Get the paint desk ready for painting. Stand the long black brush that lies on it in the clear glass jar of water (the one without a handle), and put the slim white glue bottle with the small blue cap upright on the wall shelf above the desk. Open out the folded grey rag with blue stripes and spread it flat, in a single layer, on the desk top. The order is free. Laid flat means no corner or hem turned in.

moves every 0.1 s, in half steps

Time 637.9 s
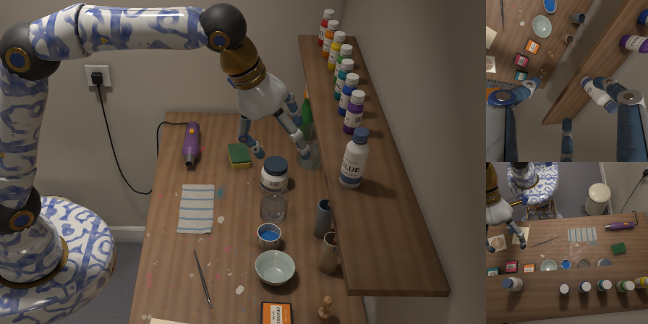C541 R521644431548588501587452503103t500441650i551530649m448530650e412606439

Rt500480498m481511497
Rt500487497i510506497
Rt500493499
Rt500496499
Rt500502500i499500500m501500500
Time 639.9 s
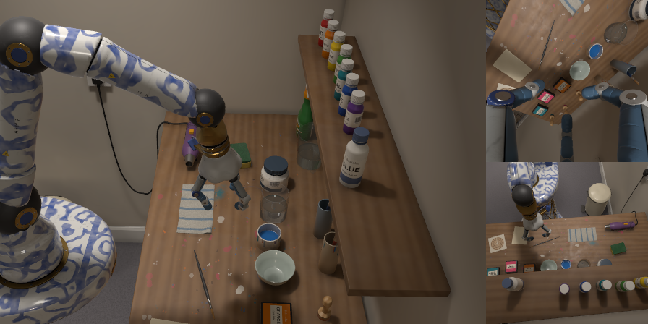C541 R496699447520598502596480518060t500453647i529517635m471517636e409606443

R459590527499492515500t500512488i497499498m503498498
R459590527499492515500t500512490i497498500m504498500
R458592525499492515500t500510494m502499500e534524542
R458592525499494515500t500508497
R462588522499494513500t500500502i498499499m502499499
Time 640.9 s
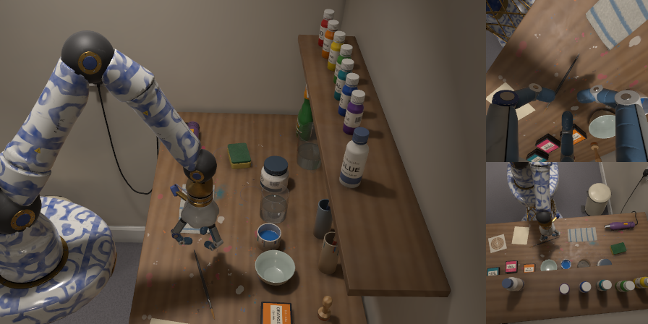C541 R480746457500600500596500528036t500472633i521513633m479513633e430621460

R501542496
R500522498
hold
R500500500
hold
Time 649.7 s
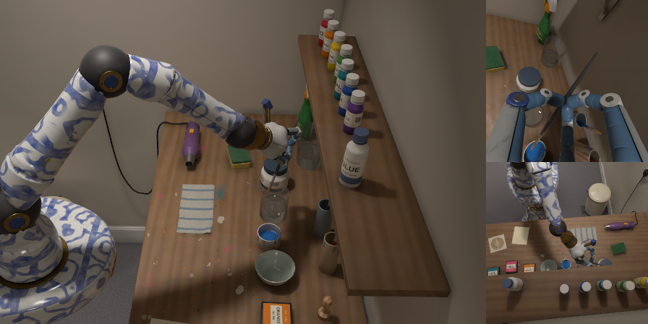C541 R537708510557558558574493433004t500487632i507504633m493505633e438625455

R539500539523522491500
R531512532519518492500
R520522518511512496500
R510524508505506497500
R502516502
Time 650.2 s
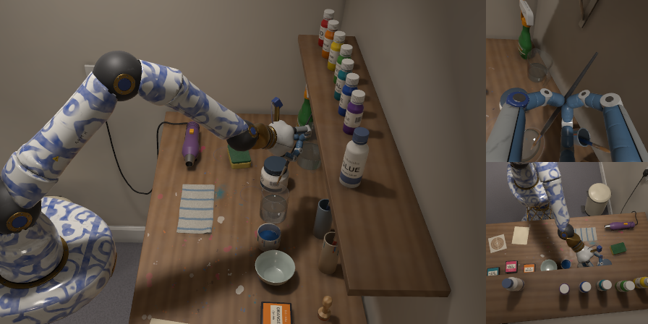C541 R545711517567548557565500424004t500487632i507504633m493505633e441632462

hold
hold
hold
R498510500
R496520501
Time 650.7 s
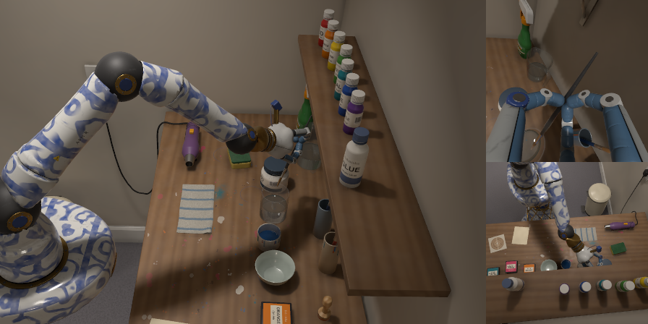C541 R545713517567547557565500424004t500487632i507504633m493505633e441632463

R492534500
R490544500
R491554496
R491560494
R488564492
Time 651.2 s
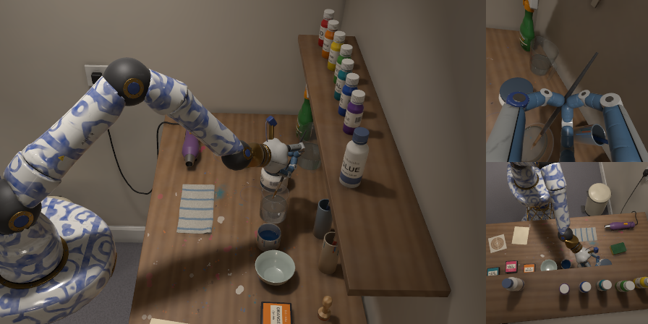C541 R542726516567547557565500424004t500487632i507504633m493505633e443638468

R488562490
R490554490
R490544492
R492536493
R495528495
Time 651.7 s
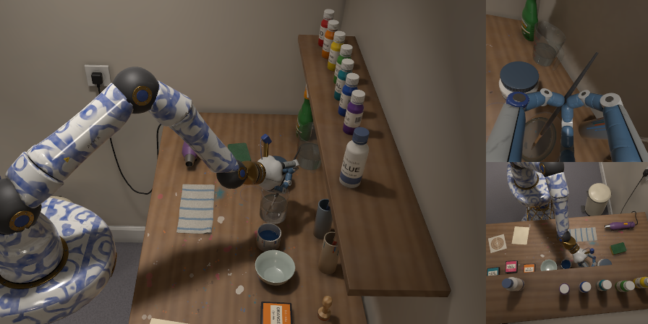C541 R540739514567547557565500424004t500487632i507504633m493505633e446646472

R497520497500502500500
R498510498
R498504500
hold
hold
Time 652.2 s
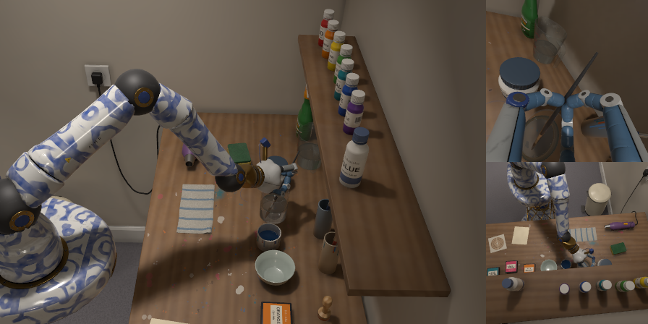C541 R539741514568547556564500423004t500487632i507504633m493505633e446648473

hold
Rt500502498i497498497m503498497
Rt500498499i503502499m497501499
Rt500493501i510505500m490505500
Rt500491501i512507500m488506500
Ri510505501
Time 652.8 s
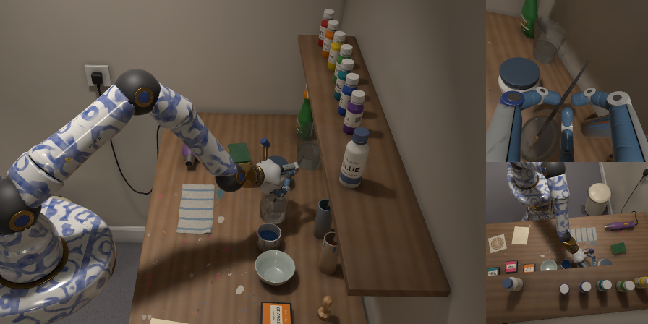C541 R539741514568547556564500423021t500480633i515509632m484509632e446648473

Rt500497500
hold
hold
R497498497
R492492491
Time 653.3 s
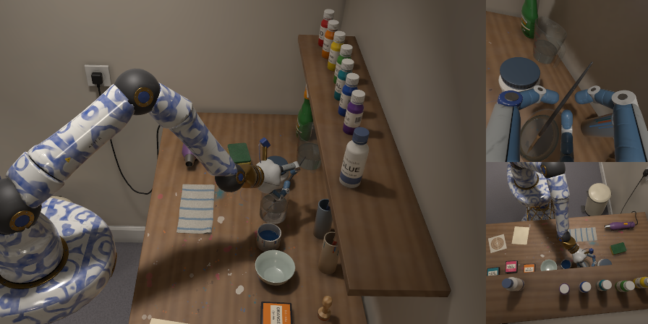C541 R539741514568547556564500423027t500478633i519511633m481511632e446648473

R482480483
R470470476
R463464469498498500500
R458462464496496501500
R457464462491492504500
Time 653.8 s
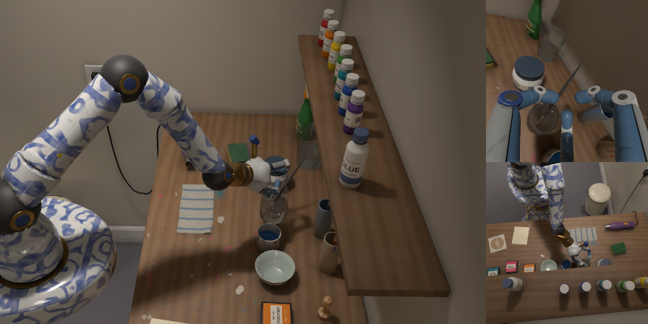C541 R530733506567548557565499424027t500478633i519511633m481511632e441638470

R455470461485486507500
R455476461480482510500
R457480462476480513500
R460484466474480514500
R462486467476480513500
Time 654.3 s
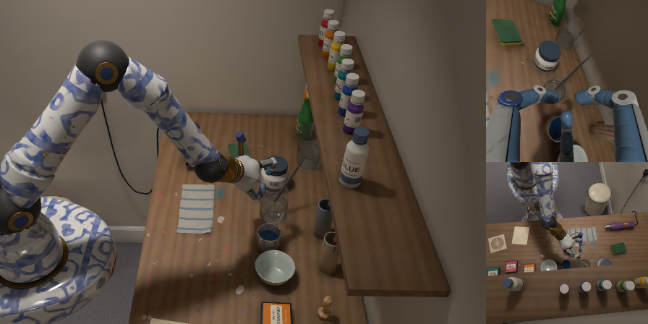C541 R519728496553565555577492436028t500478633i519511633m481511632e435625460

R467486472480484510500
R477490478485488507500
R487496488491492506500
R495500495
hold
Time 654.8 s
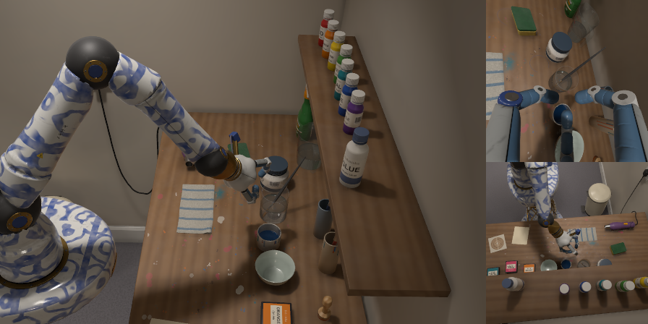C541 R514726492545572553582490443028t500478633i519511633m481511632e432620455

R500498500500500500500
hold
R500500500t500496502i503502503m497502503
Rt500476510i521512511m479512512
Rt500443509i549529511m451529511
Rt500432500i563537499m437536499
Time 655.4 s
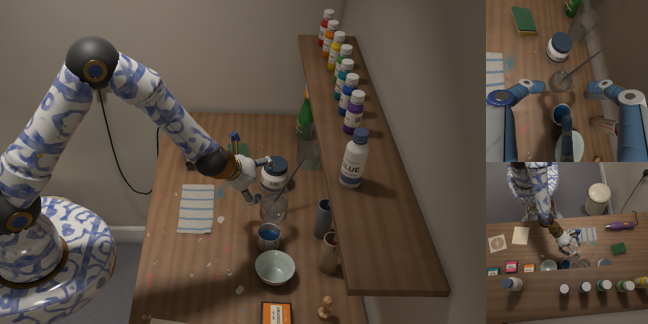C541 R514726493546572553582490443071t500455643i537521644m463521644e432620455

Rt500439486i555532487m445532487
Rt500465485i535520483m465520484
Rt500482488i517510488m483510488
Rt500493495
hold
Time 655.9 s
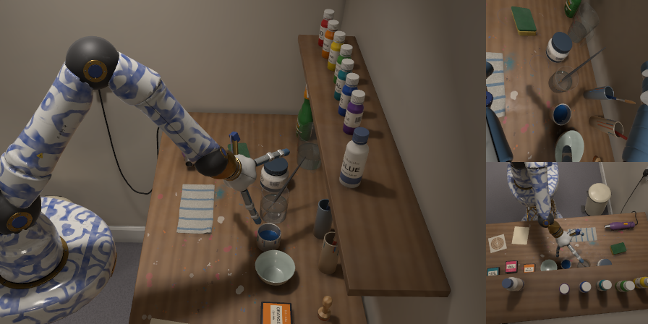C541 R514726493546572553582490443142t500392627i595555629m405555629e432620455

R494500501498498500500t500506505i494496504m505497503
R485502505495496503500t500512510i489493508m510494507
R470504513489492506500i489493508m511494508
R453506520481486508500t500512509i490494508m511494508
R440508523476480511500t500512508i490495507m510495507
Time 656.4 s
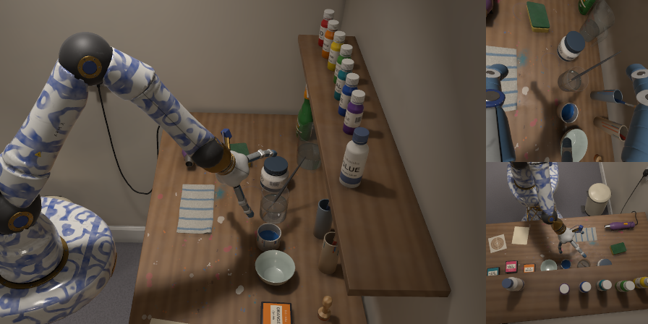C541 R507728495538579548586488451142t500405639i583547638m418548638e429619455

R432510527472478512500t500511507i489494508m511494508e463490528
R430512527472478512500t500510506i489494507m509494507e459496539
R431512529470478515500t500508504i491494505m508495505
R430512527470480515500t500507503i491495503m509494503
R430512527470480515500t500506501i491495501m510494501
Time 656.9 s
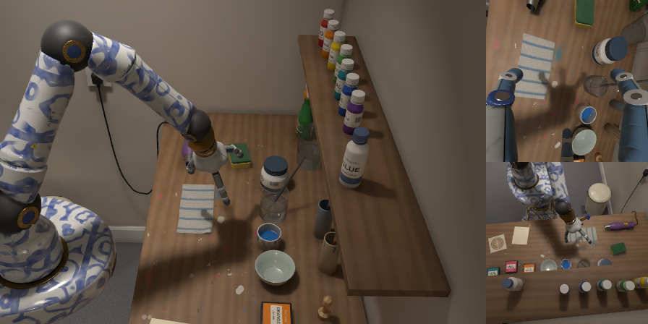C541 R488731502521592533595489471142t500420647i568539647m431539647e419618464

R428512528470478515500t500505500i489494500m510494500
R431512529470478513500t500506500i490494500m510494500
R431512529470478513500t500508500i490494500m511494500
R431512529470480515500t500510500i490494500m511494500
R434518526474480514500t500509500i490494500m511494500
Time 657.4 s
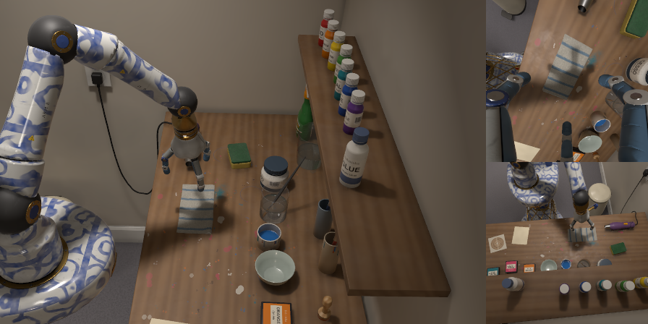C541 R471734509507599512599494490113t500430647i554531647m446531647e408621476

R441528523478482511500t500508500i490494500m511494500e473528547
R458544515483488508500t500508500i490494500m511494500
R477560509491494504500t500508500i490494500m511494500
R493560504497498503500t500509500i490494500m510494500
R498546500t500510500i490494500m510494500
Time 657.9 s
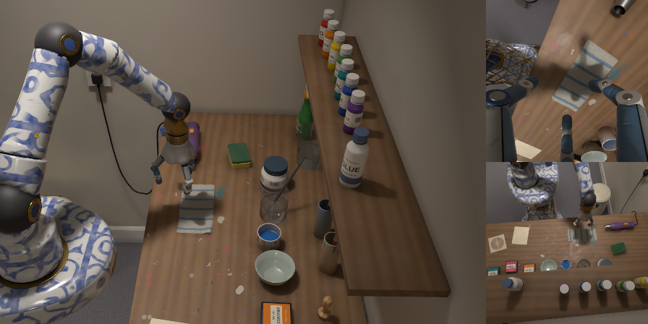C541 R462747512500600500600500500079t500445647i538522647m463522647e407629486

R500526498t500510500i489494500m510494500
R500510498t500509500i489494500m510494500
R500502500t500511500i489494500m510494500
Rt500512500i489494500m510494500
Rt500512500i490494500m510494500
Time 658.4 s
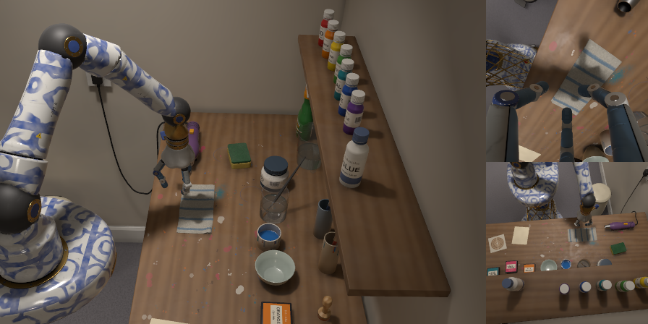C541 R461750512500600500600500500049t500459647i524514647m476514647e408631487

Rt500513500i495497500m505497500
Rt500513500i496498500m504498500
Rt500513500
Rt500502498i495497498m505497498
Rt500504497i492495496m509495496
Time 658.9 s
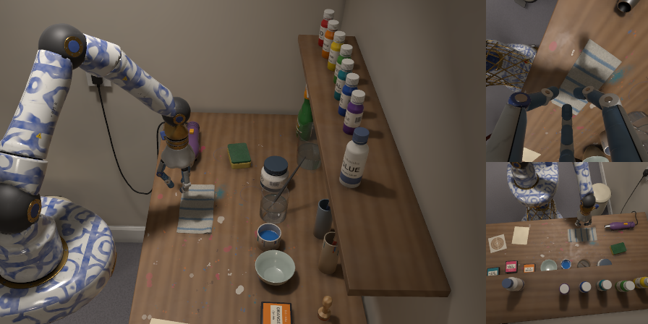C541 R461750512500600500600500500026t500477647i517510647m483510647e408631487

R500504500t500501500i499499500m501500500
R500512500t500506500i498499499m502499499
R502524502t500508499i495497498m504498498
R502540502t500509497i492496496m508495496
R503552503t500499501i505503502m496502502
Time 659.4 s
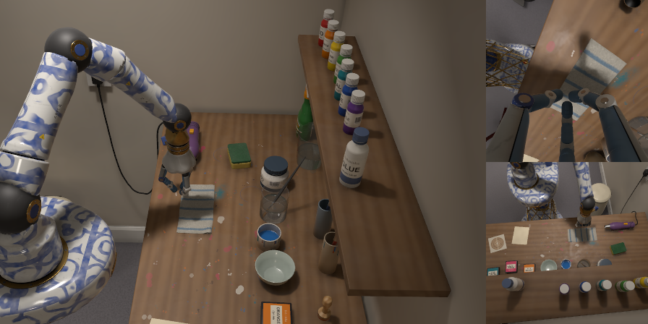C541 R462756512500600500600500500007t500485644i509505643m491505643e410634489

R500556502
R500550502
R500542500
R500534500
R500524500
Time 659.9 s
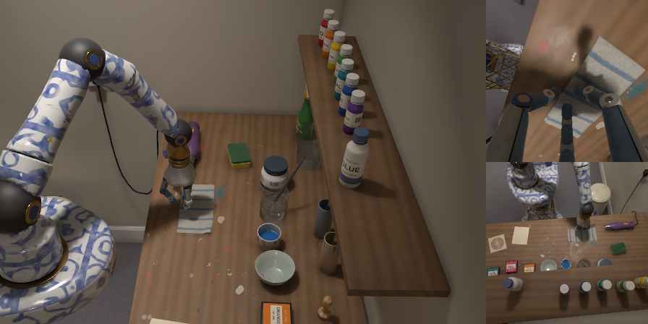C541 R462768513500600500600500500023t500480647i517510647m484510646e415641493

R500512500
hold
hold
hold
R500502500
R500506500
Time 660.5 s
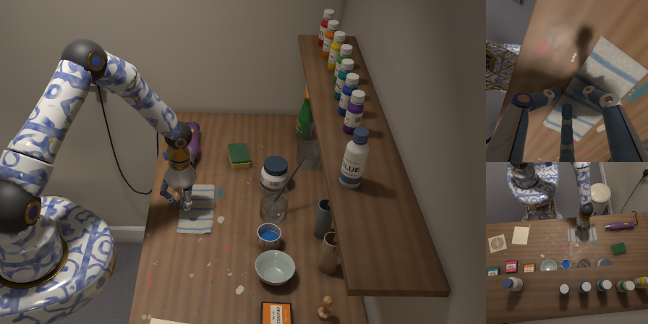C541 R462769513500600500600500500023t500480647i517510647m483510646e416642493

R500510500
R500512500
R500512500
R500510500
R500510500
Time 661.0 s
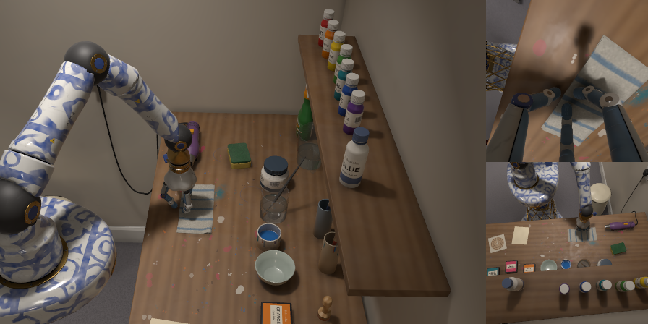C541 R462772513500600500600500500023t500480647i517510646m483509646e417644494

R500500500
Rm499502501
hold
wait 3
R500500498t500505500i496498500m503498500
Rm504498500
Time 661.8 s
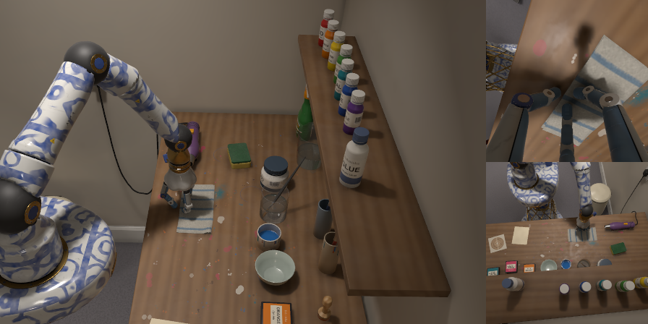C541 R462771513500600500600500500022t500481647i517510646m484510646e417644494

Rt500505500
Rt500505500i496498500m504498500
Rt500505500i496498500m504498500
Rt500505500i496498500m504498500
Rt500505500i496497500m504497500
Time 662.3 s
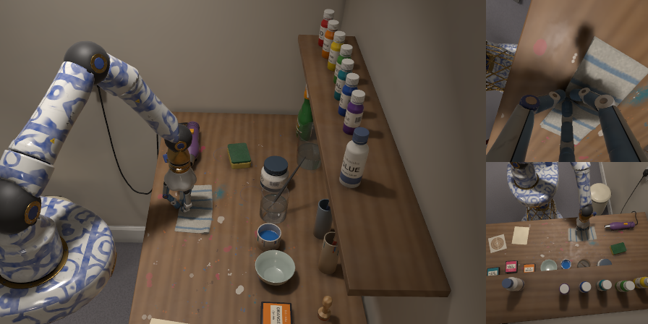C541 R462771513500600500600500500008t500489647i511507647m489507647e417644494

Rt500505500i496497500m504497500
Rt500505500i496497500m504497500
Rt500506500i495497500m505497500
Rt500507499i495497499m506497499
Rt500503498i494496499m502499499
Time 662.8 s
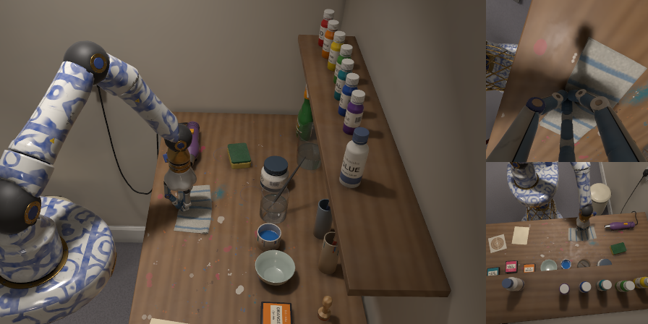C541 R462771513500600500600500500002t500493649i508505648m491505648e416644494

Rt500504497i497498498m504498498
R500502500t500512494i488493493m513493493
Rt500519490i481488486m522488486
Rt500524486i474485480m528484479
hold
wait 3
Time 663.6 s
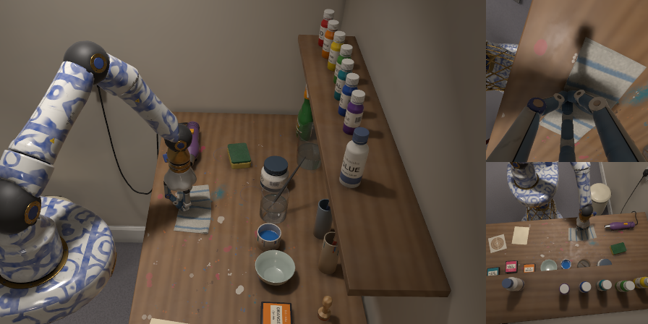C541 R462771513500600500600500500000t500495648i506503647m492506648e416644494

R502496500
R504490501
R511484502
R516478501
R525478501
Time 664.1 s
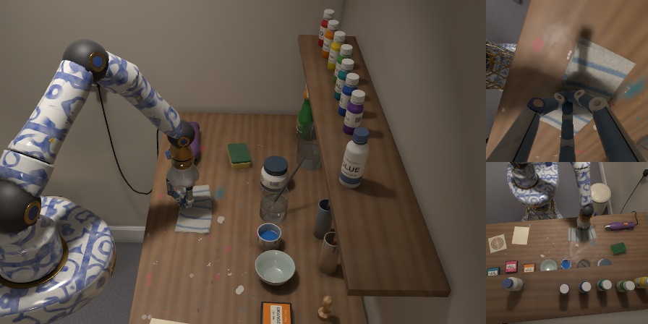C541 R465767513500600500600500500000t500495648i506503647m492506648e416642493

R529482500
R524490499
R516494499
R508498500
hold
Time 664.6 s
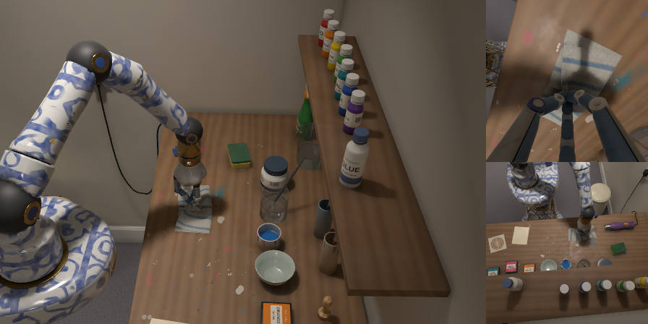C541 R469765513500600500600500500000t500495648i506503647m492506648e418643492

hold
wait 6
R506498499
R514496499
R526496498
R536496498
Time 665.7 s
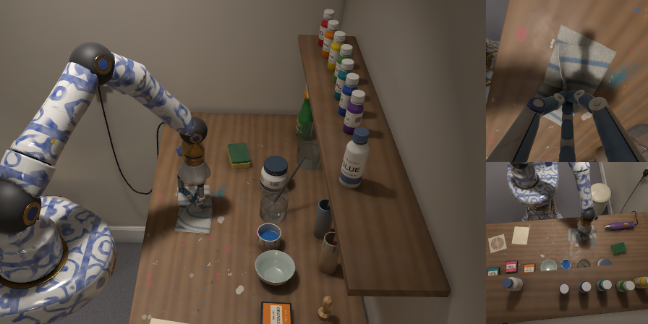C541 R472765513500600500600500500000t500495648i506503647m492506648e420643492

R547496500
R551498499
R549502500
R543502499
R531502500
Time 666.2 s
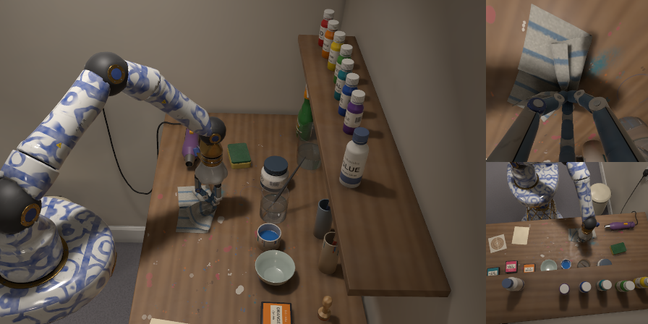C541 R484765513500600500600500500000t500495648i506503647m492506648e427648491

R520502500
hold
R502500500
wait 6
Rt500517489i481489485m522486484
Rt500503495i494496494m509494493
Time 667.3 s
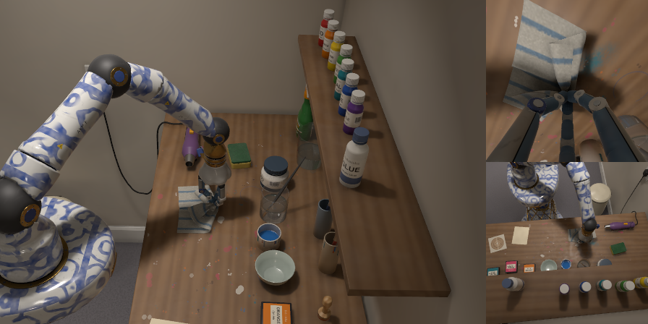C541 R487765513500600500600500500000t500495648i506503647m492506648e429650491

Rt500492499i505503499m497501498
Rt500490499i508505500m494503499
Rt500489500i509507501
Rt500494500i506504501
Rt500498500i502501500
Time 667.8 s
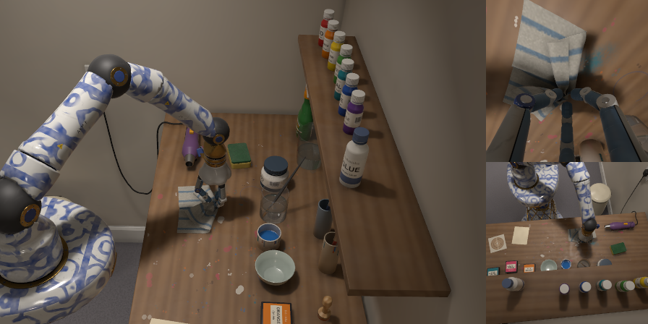C541 R487765513500600500600500500015t500484646i513508646m487508646e429650491

Rt500501500
R500496500i499500500
R500488500m501500500
R494480499500502498500
R484474499499502494500
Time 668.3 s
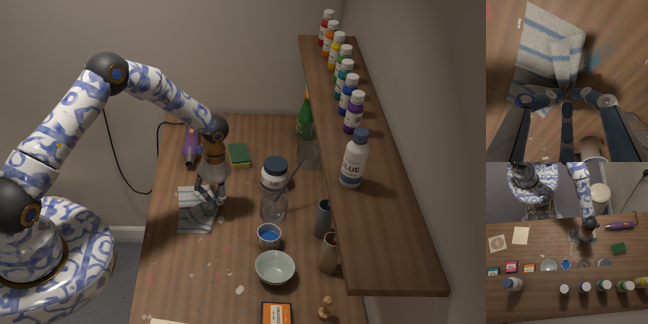C541 R486763513501600500600499500016t500484646i514508646m486508647e428648490

R463474500500500490500e450464507
R445478500501500484500
R436482499500500482500
R437486501500500482500
R451492500499500486500
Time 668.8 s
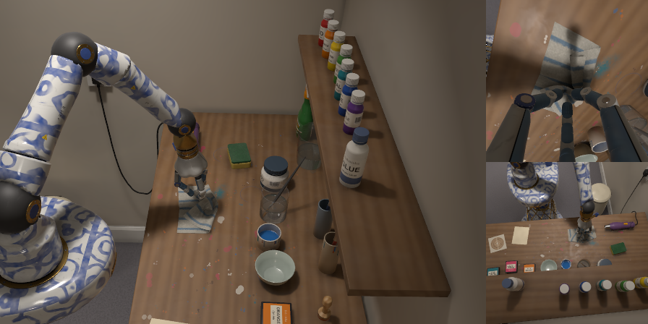C541 R472757513516599501599484499016t500484646i514508646m486508647e412637491

R467494501498500490500
R484496499
R494498499500502498500
hold
hold
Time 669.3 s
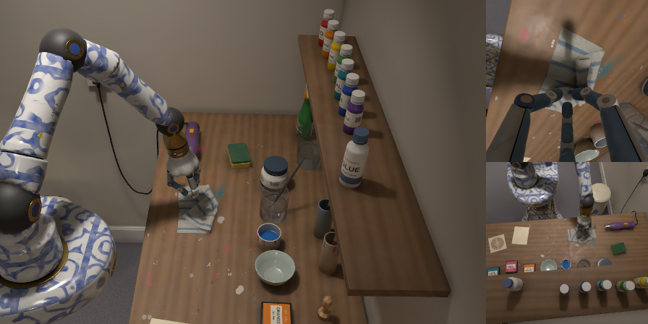C541 R469757513519598500598481499016t500484646i514508646m486508647e406636492

R501508504
R497518507
R496530511500502500500
R494538511
R496542509500502500500
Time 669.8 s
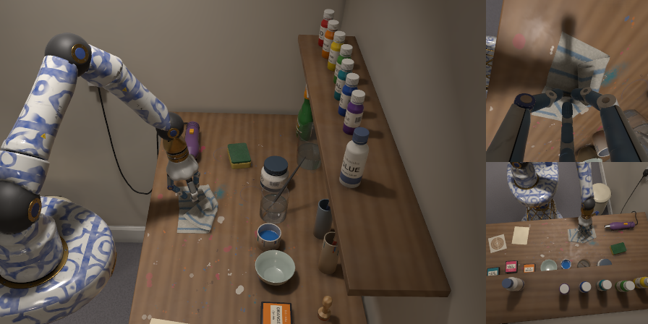C541 R468764515519598500598481498016t500484646i514508646m487508647e407640495

R497538505
R498526502
R498516500500500500500
hold
hold
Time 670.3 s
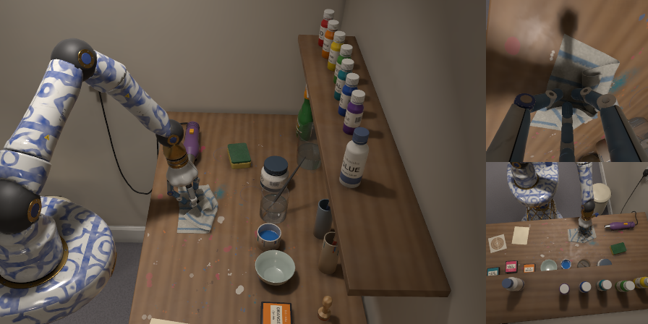C541 R468769516519598499598481497016t500484646i514508646m487508647e409644497

hold
R502500500
R502504500
R500510500
R500512500
R500512500
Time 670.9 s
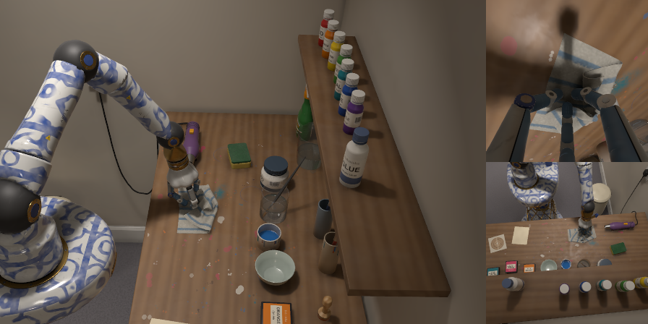C541 R468771516519598499598481497016t500484646i514508646m487508647e410645497

R498510500
R500498500t500499501
Rt500498502
Rt500498502
Rt500499501
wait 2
R498502498
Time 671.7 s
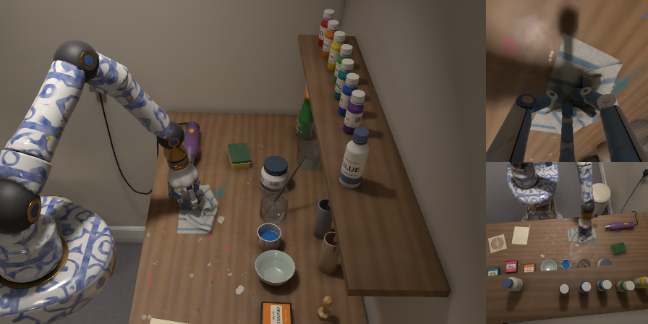C541 R468771516519598499598481497015t500485647i514508646m487508647e410645497

R500504498t500495500i502501500m497501500
R502504500501500504500t500494500i503501500
R506502501499500506500t500493501i502501500
R508502500500500508500t500490502i504502500m496502500
R508502498499500506500t500490502
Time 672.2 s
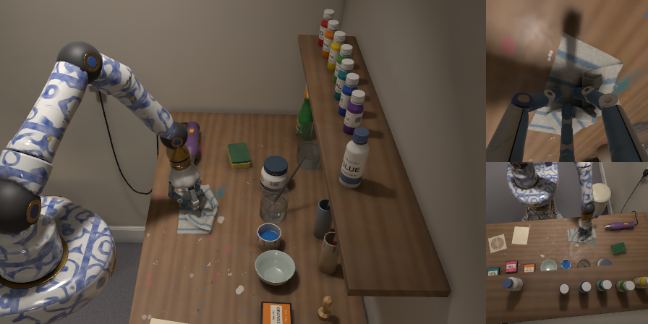C541 R469771516516599499599484497021t500482645i516509646m484509647e412646497

R508502498501500506500t500487501i506503500m494503500
R508502498501500506500t500489502i503502500m497502500
R508502500t500486501i506504500m494504500
R506504501501500504500i504502500m496503500
R506504501t500486501i507504500m494504500
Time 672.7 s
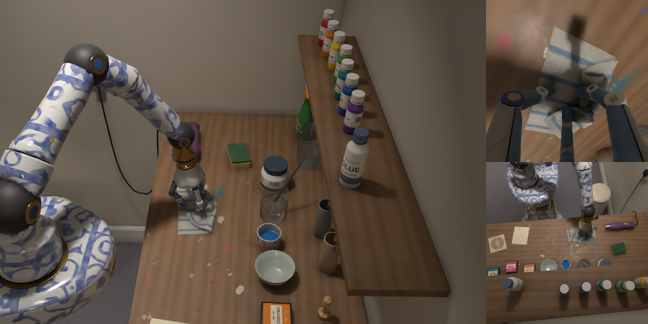C541 R471771516511599500599489497040t500469646i523514646m477513646e416646495

R506504499498500502500
R506504499498500502500t500487501i506504500m494503500
R506504499500500502500t500489501i505503500m494503500
R506504499500500502500t500488501i506503500m494503500
R506504501t500490501i505503500m494503500
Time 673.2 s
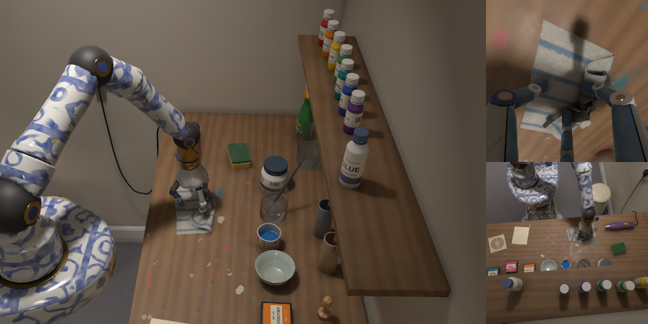C541 R472771515508600500600492497060t500457646i531518646m469518647e418647495

R506504501t500490501i505503500m495503500
R506504501500500502500t500491500i505503500m494503500
R506504499t500491500i505503500m495503500
R506504499t500492500i506503500m495503500
R506502499t500493500i505503500m495503500
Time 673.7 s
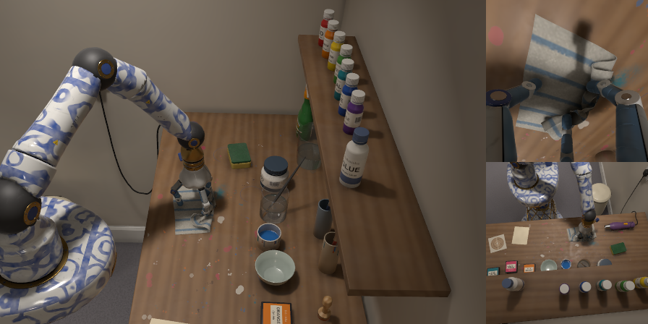C541 R474771515506600500600494497077t500448646i538522646m462522647e420648495

R506502501500500500500t500493500i506503500m494503500
R508502500i505503500m495503500
R506502501t500495500i505503500m495503500
R506502499500500500500t500496500i505503500m495503500
R506502499t500496500i504503500m495503500
